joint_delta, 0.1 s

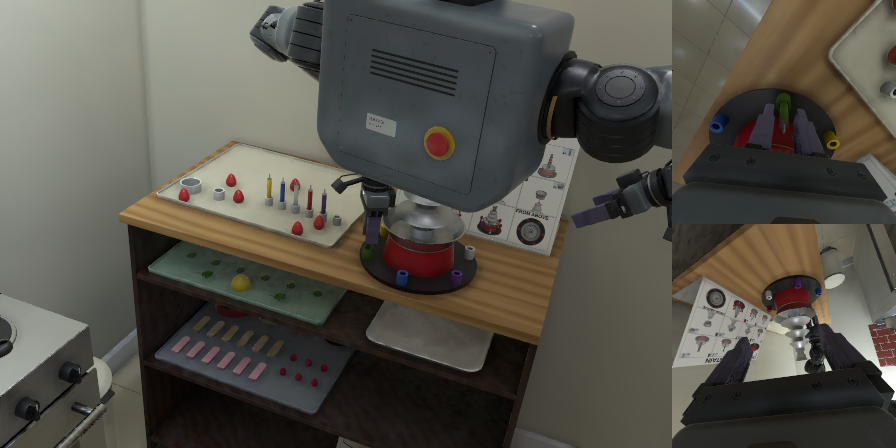R joints -53 117 18 126 -8 21 60, 376 -182 269, 7 76 -64, -100 9 0, 94. L joints 73 56 -115 121 -59 -28 102, 297 260 74, 0 0 -100, 74 67 0, 29. Torso joints 610. Base. Camera -896 -429 861, 73 48 -49, 58 -81 7

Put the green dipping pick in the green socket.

L499501500501502498498503
